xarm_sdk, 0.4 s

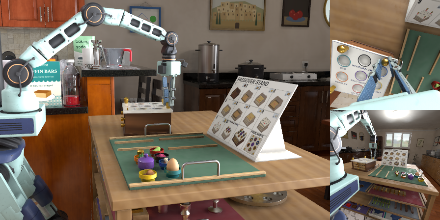R 645 111 149, 0 1 -100, 47 -88 -1, 23. Base. Camera 283 -1374 376, 22 96 -17, 97 -23 1
arm.set_servo_cartesian([644.6, 111.5, 149.3, -179.7, -0.3, 28.3])
arm.set_gripper_position(144)
base.move(0.0, 0.0, 0.0)

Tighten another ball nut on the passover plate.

arm.set_servo_cartesian([642.4, 110.8, 150.2, -179.8, 0.2, -22.5])
arm.set_gripper_position(0)
